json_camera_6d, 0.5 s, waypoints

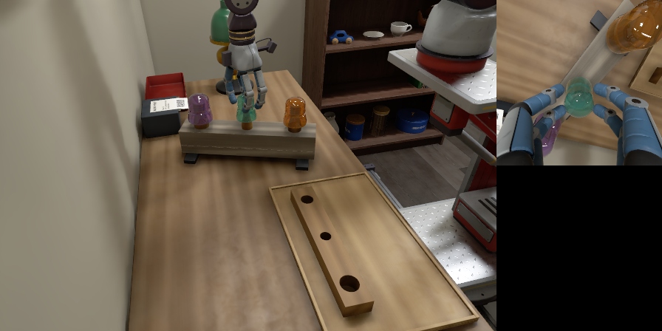R -7 -163 911, 4 81 59, 51 49 -71, 43, tips 19 -29 146, 18 30 147, -18 30 146, -18 -29 146. Base. Camera 566, -5 -81 -59
{"arm": {"position": [-0.007, -0.163, 0.911], "rotation": [0.859, -0.331, 0.391, 0.511, 0.487, -0.709], "gripper": 0.043, "thumb": [0.019, -0.029, 0.146], "index": [0.018, 0.030, 0.147], "middle": [-0.018, 0.030, 0.146], "ring": [-0.018, -0.029, 0.146]}, "base": [0.000, 0.000, 0.000]}

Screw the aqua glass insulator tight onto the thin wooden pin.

{"arm": {"position": [-0.007, -0.163, 0.912], "rotation": [0.165, -0.586, 0.793, 0.985, 0.060, -0.161], "gripper": 0.023, "thumb": [0.019, -0.018, 0.146], "index": [0.018, 0.017, 0.147], "middle": [-0.018, 0.018, 0.146], "ring": [-0.018, -0.017, 0.146]}, "base": [0.000, 0.000, 0.000]}
